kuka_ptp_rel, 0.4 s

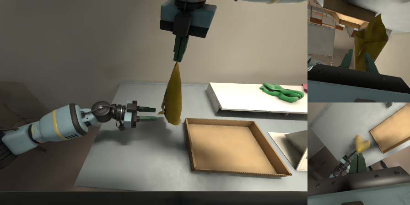R joints 142 20 -91 85 110 -98 91, 495 -75 433, 17 0 -99, -42 -91 -7, 2. L joints 79 44 -78 106 -42 25 -76, 462 1 193, 8 -98 -18, 100 8 0, 36. Torso joints 455. Base. Head 0 46. Camera 165 0 572, 70 0 -72, 0 -100 0

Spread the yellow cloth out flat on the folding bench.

R: GRIP(1.8)
L: PTP_REL {A1 1.84, A2 -4.30, A3 -2.50, A4 -1.57, A5 -2.07, A6 -3.08, A7 2.47}
